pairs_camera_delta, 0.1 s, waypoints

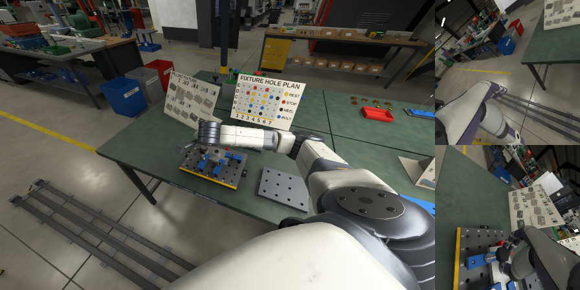R -61 17 662, 13 59 80, -46 -67 58, 26, tips 14 26 124, 24 69 125, 6 65 125, -10 43 56, -22 42 51. L -579 176 221, 0 69 73, 47 64 -61, 96, tips 15 12 123, 21 -106 124, 4 -106 125, -13 -107 122, -28 -104 102. Base. Head -28 47. Camera 1497, 0 -69 -73

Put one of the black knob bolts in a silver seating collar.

R: position x=+0 y=+18 z=+19 rotation rx=+0.1 ry=+0.0 rz=+0.0 grip=-14 thumb thumb_x=+4 thumb_y=+24 thumb_z=-7 index index_x=-2 index_y=-17 index_z=-5 middle middle_x=+0 middle_y=-7 middle_z=-3 ring ring_x=+0 ring_y=+0 ring_z=+0 little little_x=+1 little_y=+0 little_z=+1 | L: position x=+0 y=+0 z=+1 | base forward=+0 left=+0 turn_left=+0.0 | head pan=+0.5 tilt=+0.0
